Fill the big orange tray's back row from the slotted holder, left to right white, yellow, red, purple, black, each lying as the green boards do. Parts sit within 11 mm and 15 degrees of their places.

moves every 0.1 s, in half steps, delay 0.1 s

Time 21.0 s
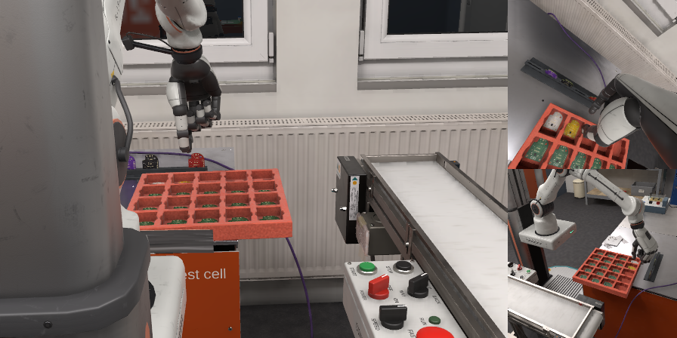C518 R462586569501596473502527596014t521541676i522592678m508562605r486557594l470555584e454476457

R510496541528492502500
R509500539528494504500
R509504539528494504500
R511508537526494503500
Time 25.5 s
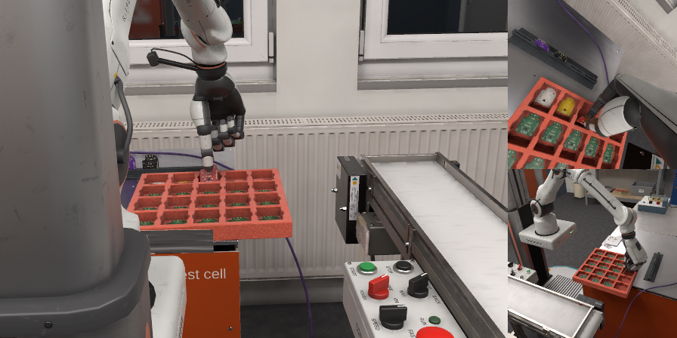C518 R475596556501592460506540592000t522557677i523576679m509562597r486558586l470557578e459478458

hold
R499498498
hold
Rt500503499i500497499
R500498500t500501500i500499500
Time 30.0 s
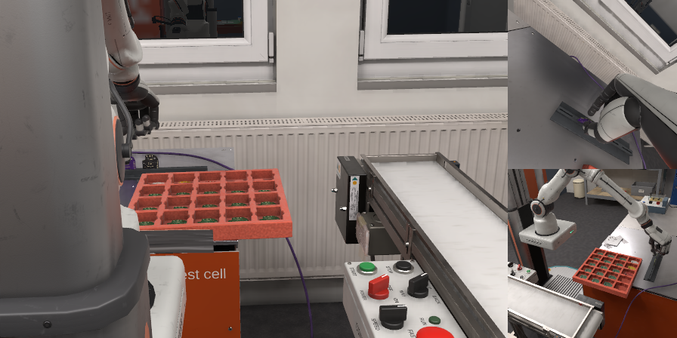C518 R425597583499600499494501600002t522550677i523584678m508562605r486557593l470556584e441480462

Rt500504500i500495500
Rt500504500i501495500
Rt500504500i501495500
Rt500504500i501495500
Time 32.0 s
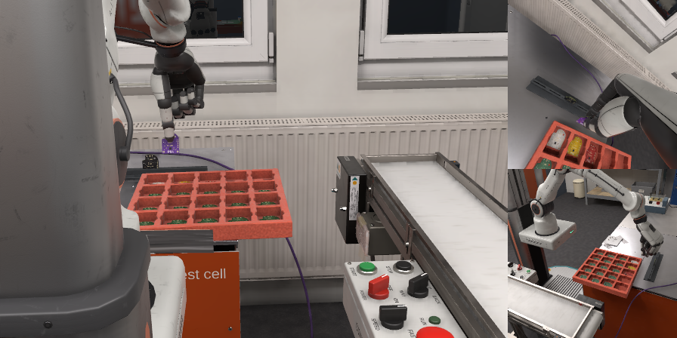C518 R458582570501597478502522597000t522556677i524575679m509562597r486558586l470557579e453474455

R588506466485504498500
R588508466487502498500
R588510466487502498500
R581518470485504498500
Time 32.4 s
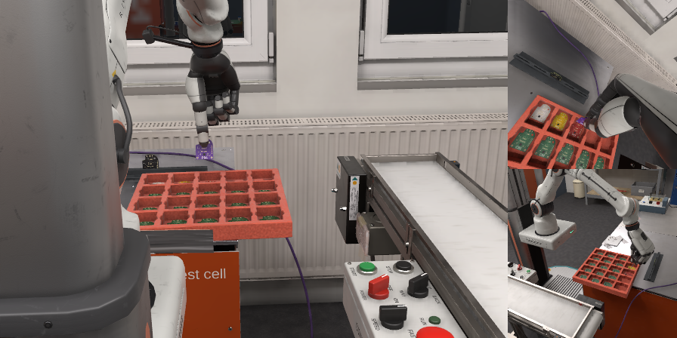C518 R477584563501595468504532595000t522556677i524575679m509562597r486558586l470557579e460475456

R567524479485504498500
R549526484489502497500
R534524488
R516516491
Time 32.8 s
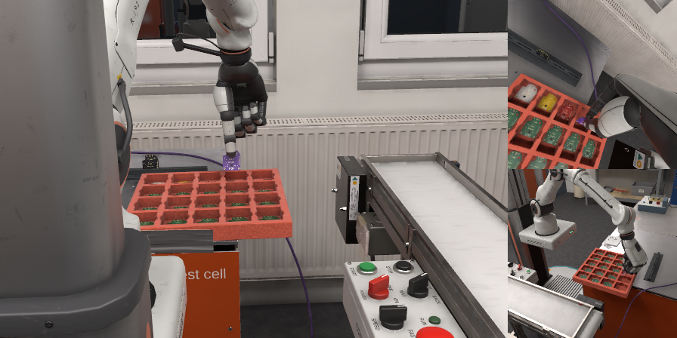C518 R488589559501592461506539592000t522556677i524575679m509562597r486558586l470557579e465479459

R507506496
hold
hold
R499502498
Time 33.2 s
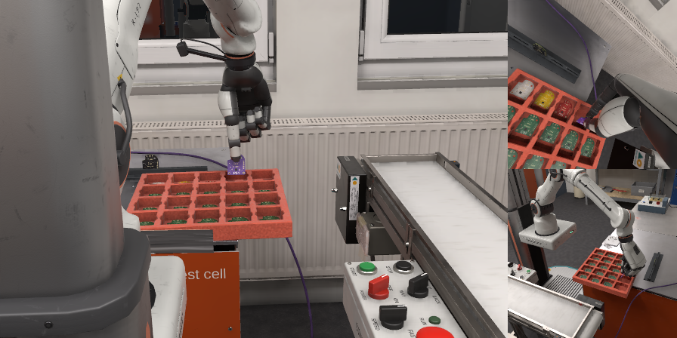C518 R489590558501592461506539592000t522556677i524575679m509562597r486558586l470557579e465480459

R498516492
R497532488
R499534488
R500524492
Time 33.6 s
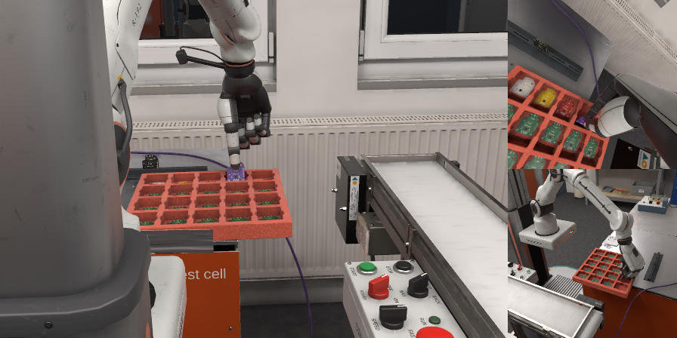C518 R489596557501592461506539592000t522556677i524575679m509562597r486558586l470557579e465480460

R500510494
R499502496
hold
hold
hold
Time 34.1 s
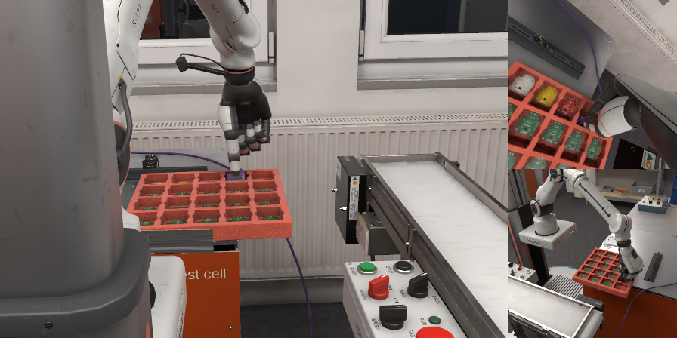C518 R489598556501592461506539592000t522556677i524575679m509562597r486558586l470557579e465480460

R499500498
hold
hold
R498500499t500502499i500498499
R498500501t500499500i500499500
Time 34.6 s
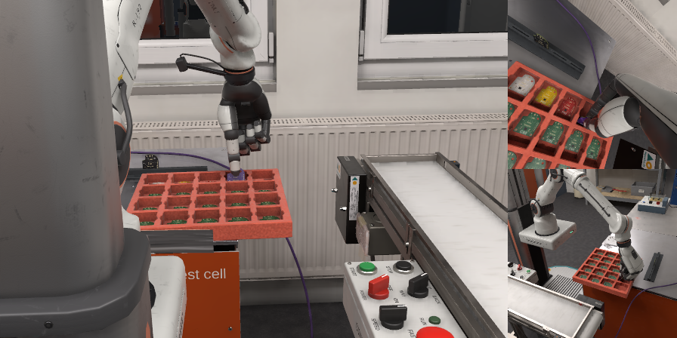C518 R489598556501592461506539592000t522556677i524575679m509562597r486558586l470557579e465480460

R501498502i500501500
R501496502t500498500i500502500
R501494502t500498500i499504500
R499494504t500498500i498511502
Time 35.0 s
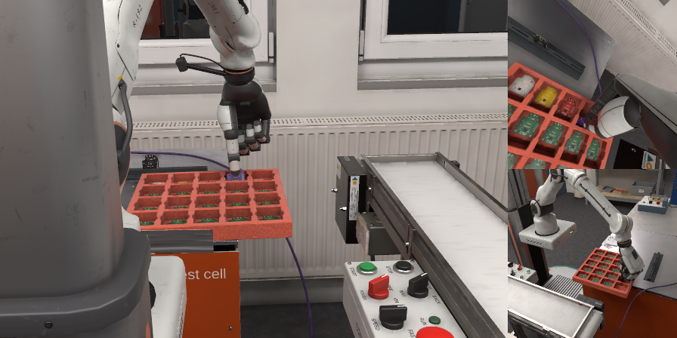C518 R489598557501592461506539592000t521553677i524573678m509562597r486558586l470557579e465481460

Rt500493500i499512499m500500503r500500503l500499502
R500498500t500487499i498517498m500500505r500498504l500498503
Rt500490499i499513498m500500503r500498504l501498504
Ri499508500m500500503r500500503l500500502
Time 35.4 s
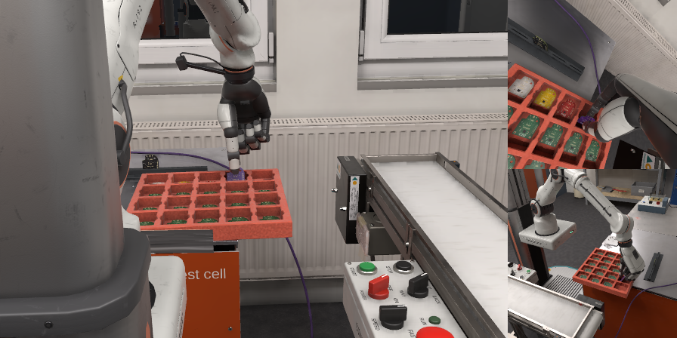C518 R489597558501592461506539592010t521544677i522587677m509562601r486557590l470555581e465481461

Rt500499500m500500503r500500503l500500502
Rl500500502
Rm499500502r500500502
R501494502
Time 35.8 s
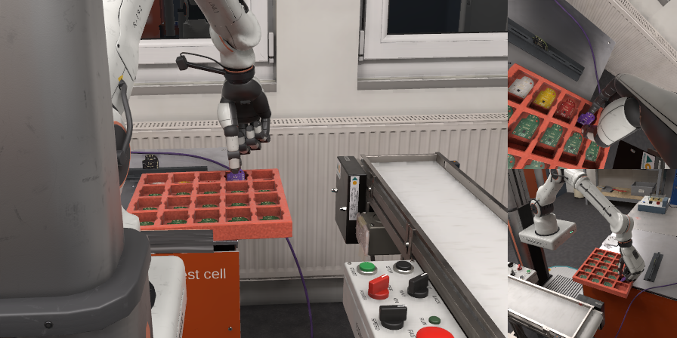C518 R489597558501592461506539592015t521541676i522592678m509562604r486557593l470555584e465481461

R500490506
R499486511
R498480515
R490468517
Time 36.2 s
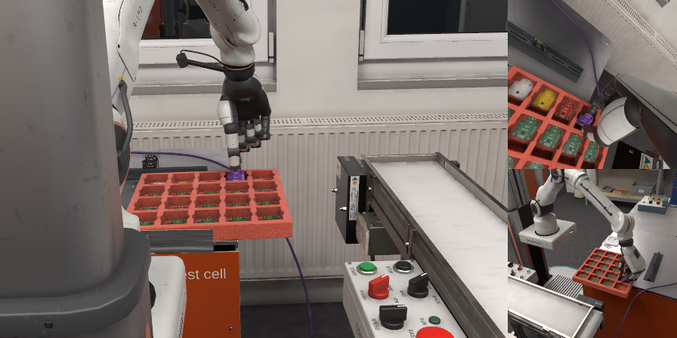C518 R489595560501592461506539592015t521541676i522592678m509562605r486557594l470555584e465482461

R476454519
R453452524506500500500
R431464528515496502500
R420480532520494503500
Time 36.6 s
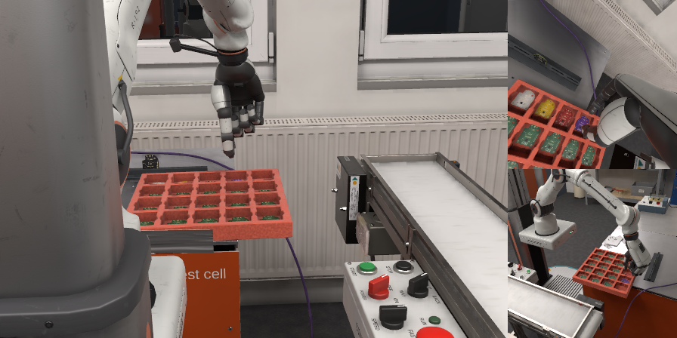C518 R482587565501593464506536593015t521541676i522592678m509562605r486557594l470555584e461480460

R418492532520494503500
R414498533521494502500
R415500531521494502500
R417500528524494503500
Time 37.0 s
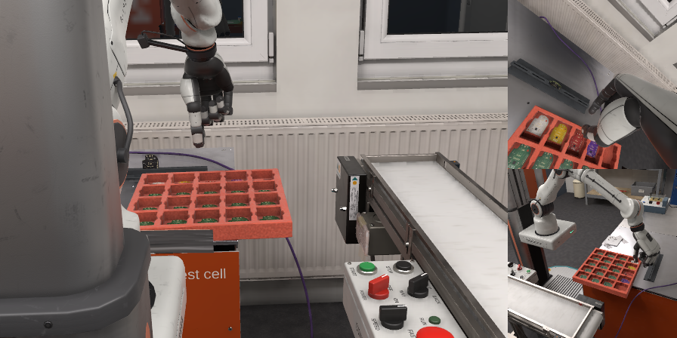C518 R461585574502598480500520598015t521541676i522592678m509562605r486557594l470555584e454477458

R417500528524494503500
R420504525522494504500
R426508526522494504500
R443514521518496503500
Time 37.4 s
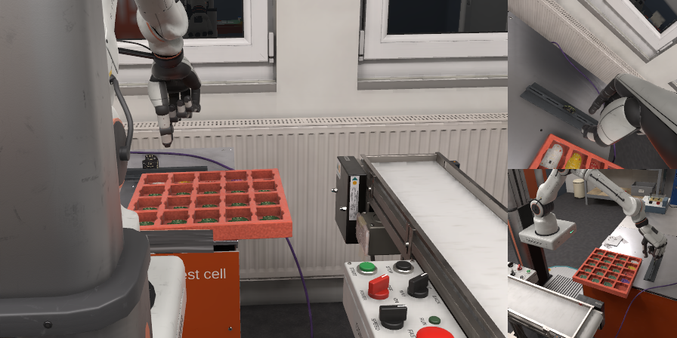C518 R445586581500600494496506600015t521541676i522592678m509562605r486557594l470555584e449476457

R461520516
R476516511
R491508505
hold
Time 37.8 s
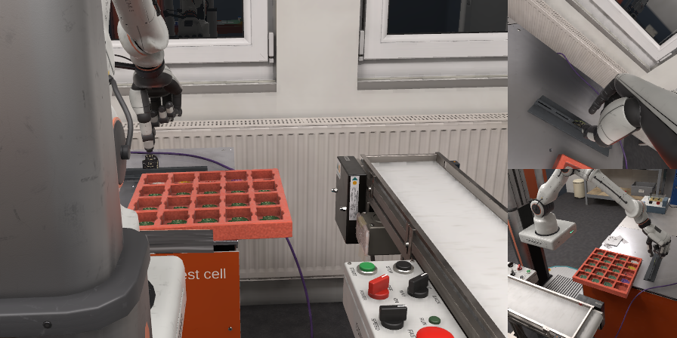C518 R438590585500600499494501600015t521541676i522592678m509562605r486557594l470555584e446478459

hold
hold
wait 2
R503496497
hold
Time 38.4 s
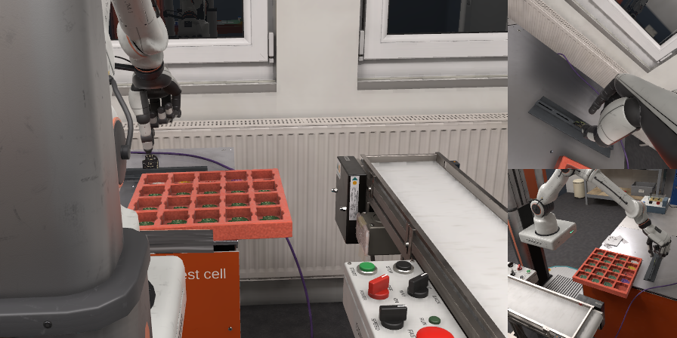C518 R438590585499600499494501600015t521541676i522592678m509562605r486557594l470555584e447477459

hold
R500498500
Ri499501500
R501510498t500505500i500496500
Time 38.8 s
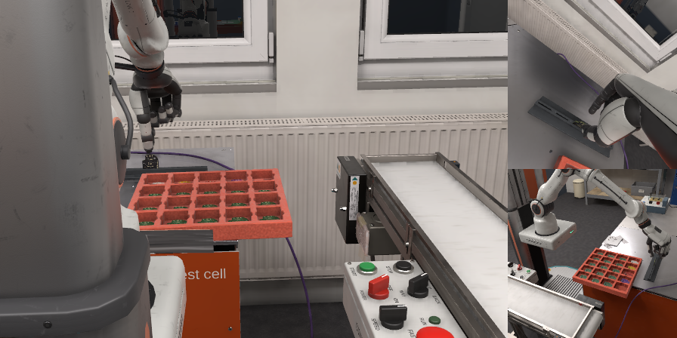C518 R438590585499600499494501600015t521541676i522592678m509562605r486557594l470555584e447477459

R501526496
R501532496
R499528496t500504500i500495500
R501520496t500504500
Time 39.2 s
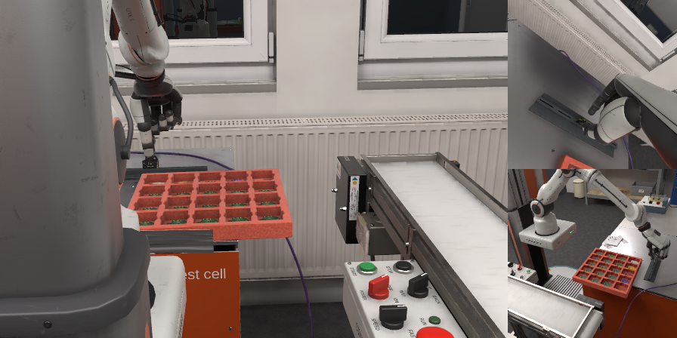C518 R438596584499600499494501600007t521546676i522587678m509562605r486557594l470555584e446479461

R501512498t500504500i500495500
R501504498t500504500i501495500
Rt500504500i501495500
Rt500504500i501495500
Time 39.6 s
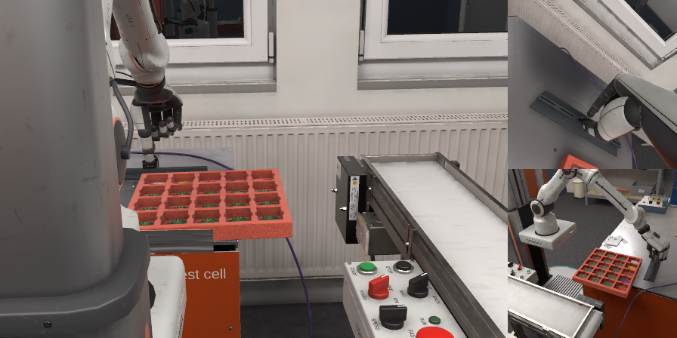C518 R438598584499600499495501600000t522552677i523581678m508562605r486557594l470555584e446480462

Rt500504500i500495500
Rt500504500i500495500
Rt500504500i500496500
Rt499502500i500498500
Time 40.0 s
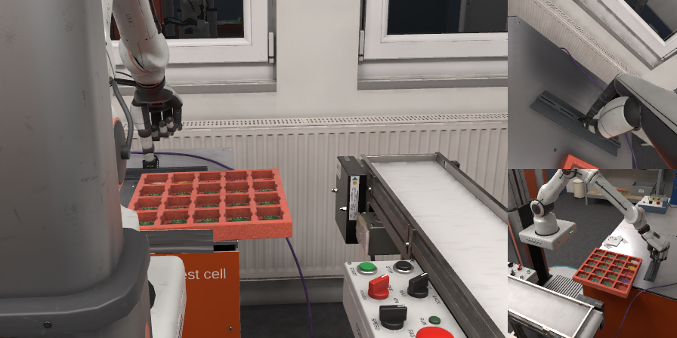C518 R438598584499600499495501600000t522555677i523576679m508562605r486557594l470555584e446480462

R500494500t500503499i501496499m500500499r500500498l500500499
R500484500i501495498m501500496r500500496l500501497
R501466498498500501500t500505498i501494498m501500495r500500496l501500496
R503442497494502500500m500500495r500500496l501501496
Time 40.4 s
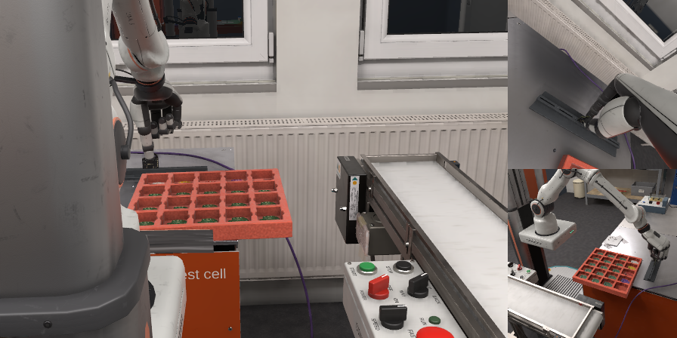C518 R438594584499600499495501600000t521556677i523575678m509562602r486557590l470556582e447479461

R513428496489504499500t500505499m500500496r500501497l500501497
R536434488487504498500r499501497
R561448480485504498500
R578474473485504500500
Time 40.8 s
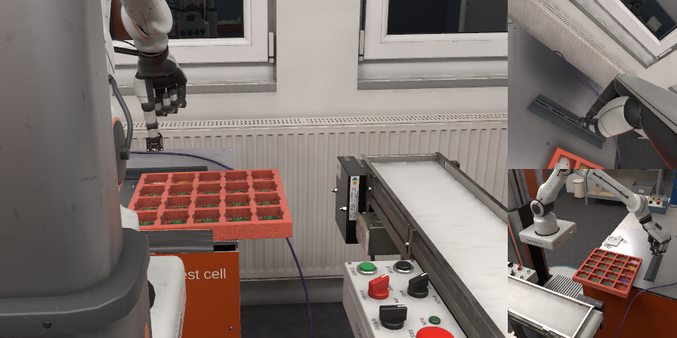C518 R445581581500600490498510600000t521556677i523575678m509562598r486558587l470557579e449476457

R587494471485504500500
R591506468485504498500
R594506466487504498500
R596506466487502498500
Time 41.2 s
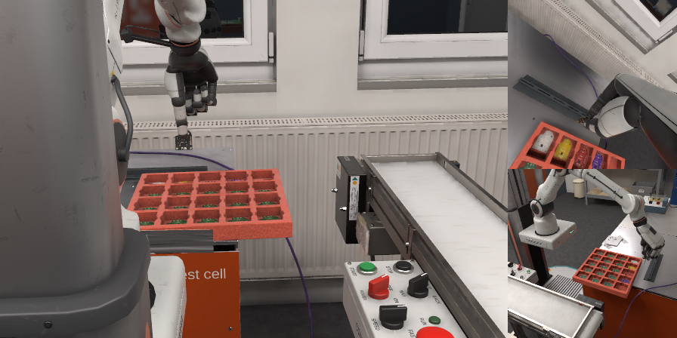C518 R464582574500598481501519598000t521556677i523575678m509562598r486558587l470557579e456476457

R597506468487502498500
R593504469485504498500
R587504469485504498500
R588508466487504498500
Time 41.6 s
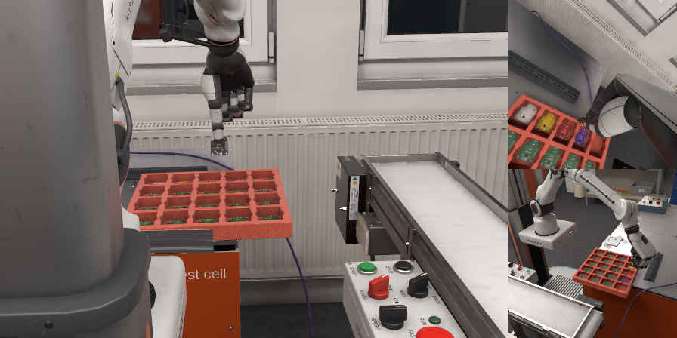C518 R484583567500596471503529596000t521556677i523575678m509562598r486558587l470557579e463478458

R586514467487504498500
R575522470487504498500
R558528477487502498500
R537526485
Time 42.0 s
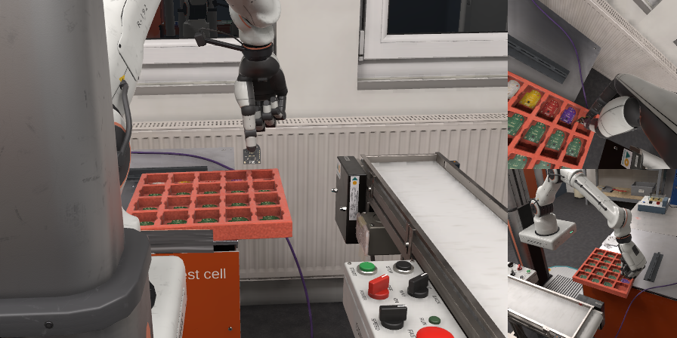C518 R501587560500592462506538592000t521556677i523575678m509562598r486558587l470557579e470482460

R522520491
R510510497
Rt502505499m500500499r500501499l500500499
hold
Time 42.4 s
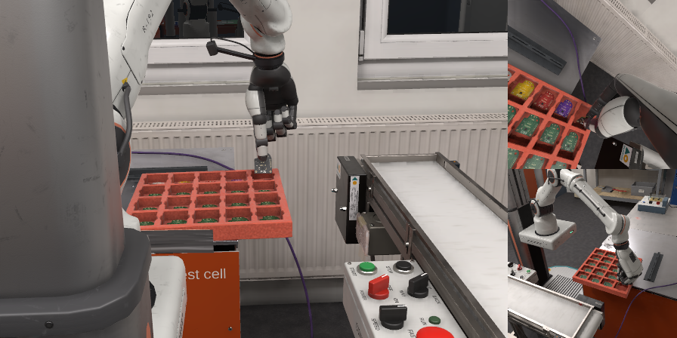C518 R504590560500592461506539592000t521556677i523575678m509562597r486558587l470557578e472484461

hold
hold
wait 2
R498496499
hold
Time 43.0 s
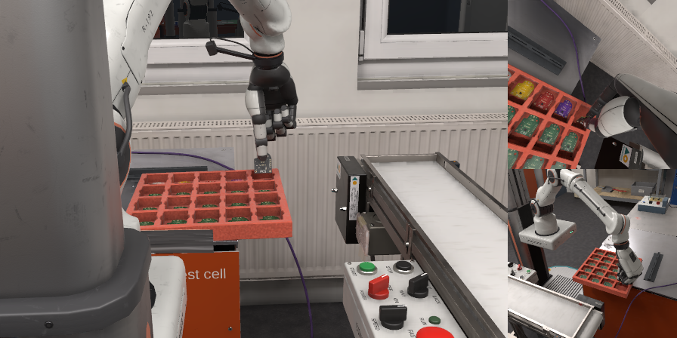C518 R504590560501592461506539592000t522556677i523575679m509562597r486559586l469557578e471484461

hold
hold
R500518492
R500536485
R500538485
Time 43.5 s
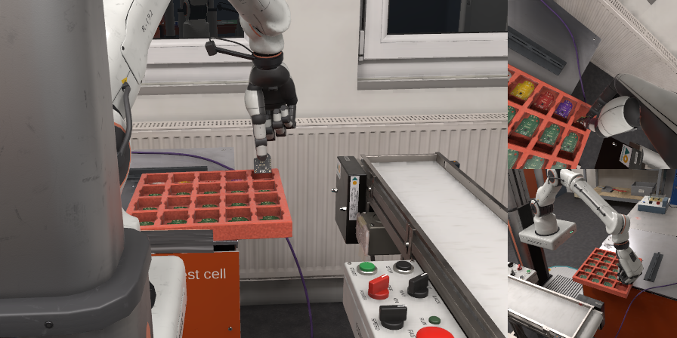C518 R503593559501592461506539592000t522556677i523575679m509562597r486559586l469557578e472484461

R500524492
R500512494
hold
hold
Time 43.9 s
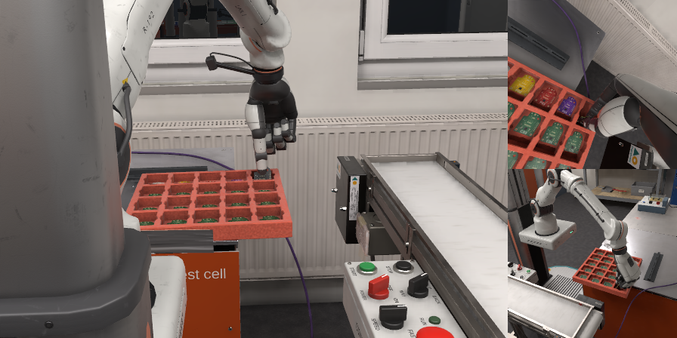C518 R504598557501592461506539592000t522556677i523575679m509562597r486559586l469557578e472484461

hold
R500498500t501504499i501497499
Rt500501500i500499500
R501498502t500499500i500501500
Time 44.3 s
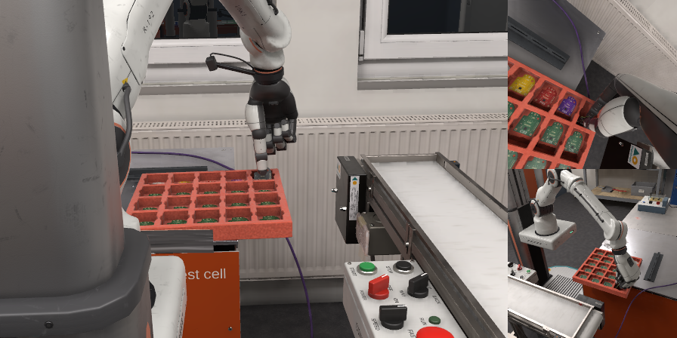C518 R504598557501592461506539592000t522556677i524575679m509562597r486559586l469557578e472484461

Rt500498500
R499496502t500498500i500502500
R497494505t500497500i499502500
Rt500495500i499506500m500500501r500500501l500500501
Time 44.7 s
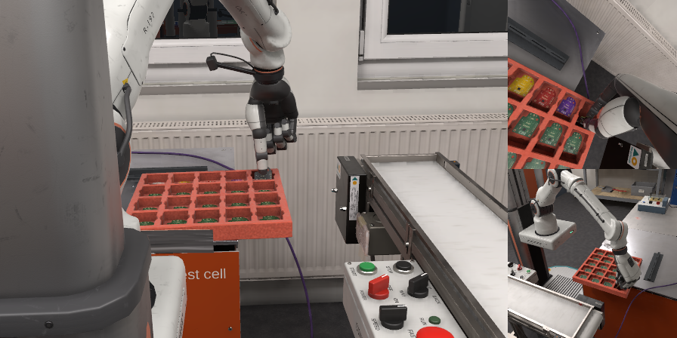C518 R504597558501592461506539592000t522554677i523577679m509562597r486559586l469557578e472485462

Rt500491500i498511500m500500503r500500503l500500502
Rt500489499i499513499m500499505r500498504l500500502
Rm500499505r500498504l500500502
Rm500500503r500499504l500500502
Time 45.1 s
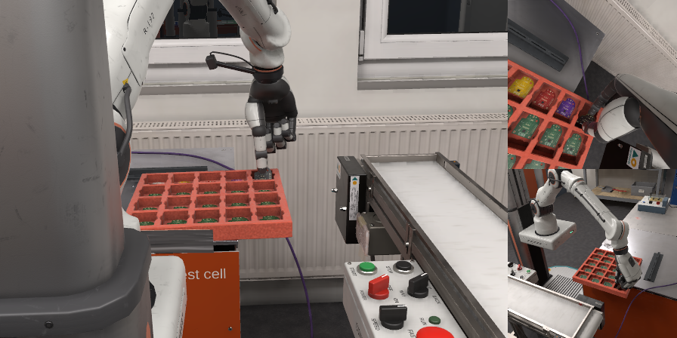C518 R504597559501592461506539592010t521544677i522589678m509561601r486557589l469557580e472485462

R500496500t500499500m500500503l501500502
R500492506r500501502l501500502
R499486511l501500502
R499480513r500500501l500499502
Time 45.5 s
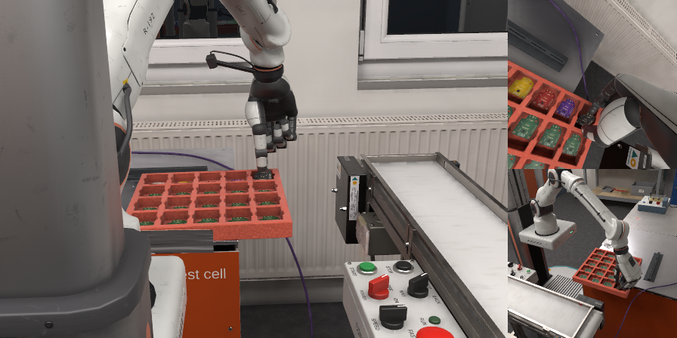C518 R504596560501592461506539592014t521541676i522592678m509561605r486557593l470557582e472486463

R499468511
R496448509l500499501
R497426503
R496406495
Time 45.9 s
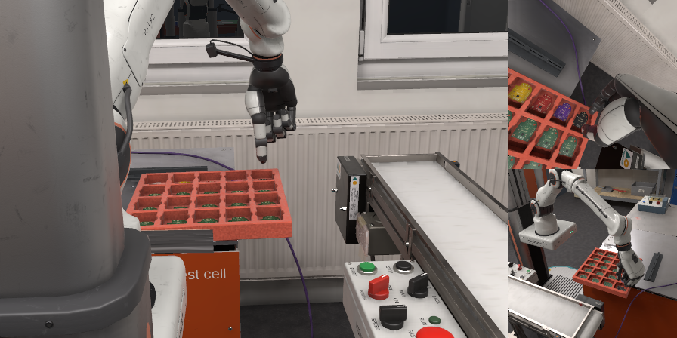C518 R503588562501592461506539592014t521541676i522592678m509561605r486557594l469556584e471484462

R497402490
R498414492
R501440496
R499472498
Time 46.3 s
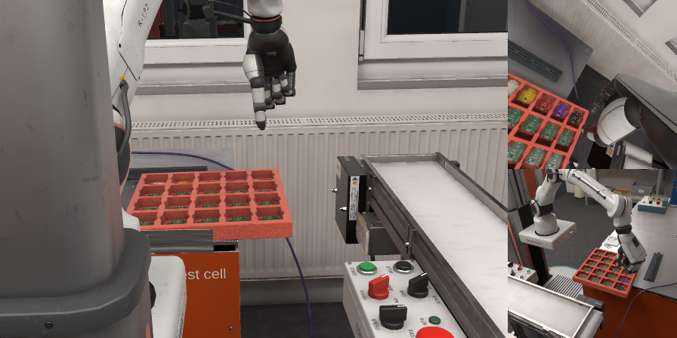C518 R503569561501592462506538592014t521541676i522592678m509561605r486557594l469555584e470479458

hold
hold
hold
hold
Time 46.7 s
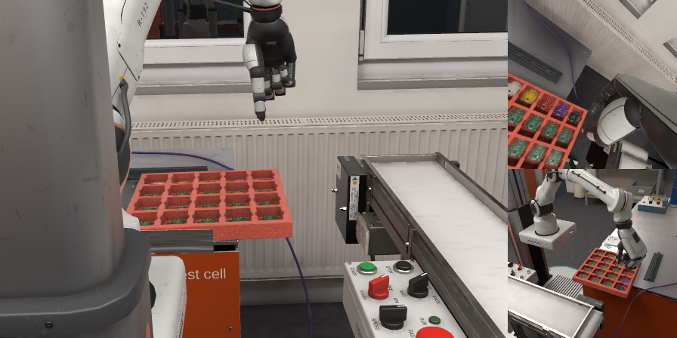C518 R503567561501592461506539592014t521541676i522592678m509561605r486557594l469555584e470480458

hold
hold
hold
hold
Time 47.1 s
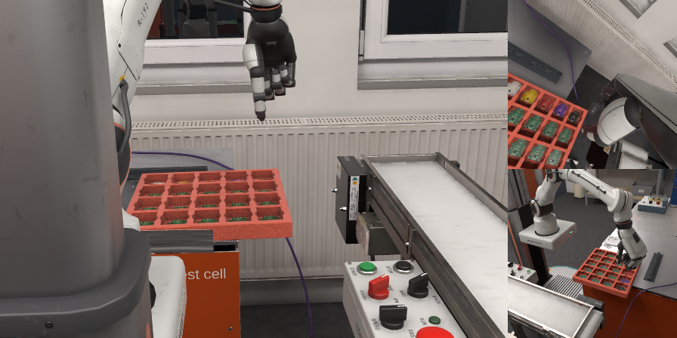C518 R503567561501592461506539592014t521541676i522592678m509561605r486557594l469555584e470480458

hold
hold
hold
hold
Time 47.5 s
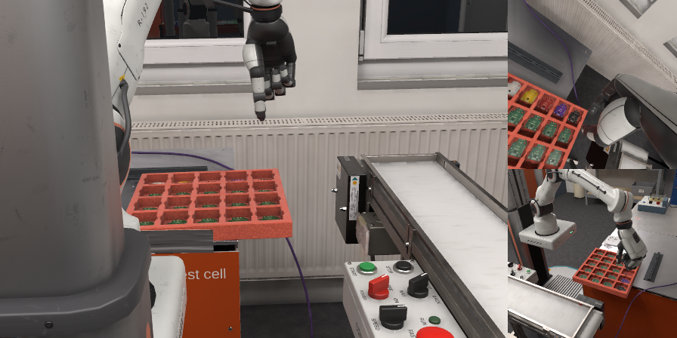C518 R503567561501592461506539592014t521541676i522592678m509561605r486557594l469555584e470480458

done
